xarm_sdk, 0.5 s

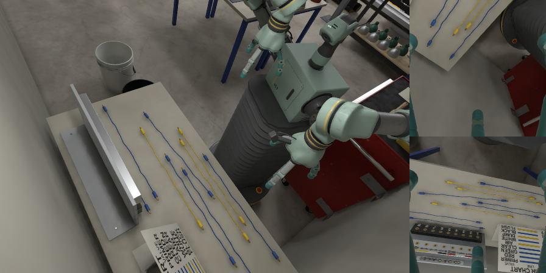R 312 26 492, 0 0 -100, 0 100 0, 142, tips 0 -82 147, 71 41 147, -71 41 147. L 359 393 446, 0 0 -100, 0 -100 0, 142, tips 0 82 147, 71 -41 147, -71 -41 147. Base. Camera 783 582 1018, -31 -47 -83, -94 27 20
right.set_servo_cartesian([312.2, 25.7, 491.8, -179.9, -0.1, -180.0])
right.set_gripper_position(850)
right.move_thumb(0.0, -81.8, 146.7)
right.move_index(70.7, 40.7, 146.7)
right.move_middle(-70.7, 40.7, 146.7)
left.set_servo_cartesian([359.1, 393.4, 445.8, 179.9, 0.1, 0.0])
left.set_gripper_position(850)
left.move_thumb(0.0, 82.0, 146.6)
left.move_index(71.1, -41.0, 146.5)
left.move_middle(-71.1, -41.0, 146.5)
base.move(0.0, 0.0, 0.0)

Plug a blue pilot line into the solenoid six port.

right.set_servo_cartesian([312.7, 25.9, 491.7, -179.9, -0.1, -180.0])
left.set_servo_cartesian([359.7, 393.5, 445.6, 179.9, 0.1, 0.0])
base.move(77.0, -107.8, 6.8)
